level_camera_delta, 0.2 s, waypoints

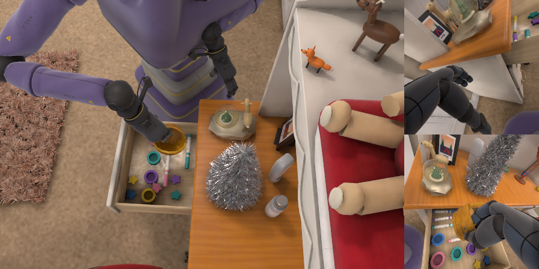R -126 819 384, -4 96 29, 70 24 -67, 0, tips 17 33 105, 26 46 106, 7 46 106. L 66 937 622, -5 100 6, -66 -8 74, 83, tips 17 11 104, 26 -92 107, 7 -92 107. Camera 1657, 0 91 41, 100 0 0

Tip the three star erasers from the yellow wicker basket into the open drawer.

R499487497491499500500t502517493i500488493m500493496 L500500500
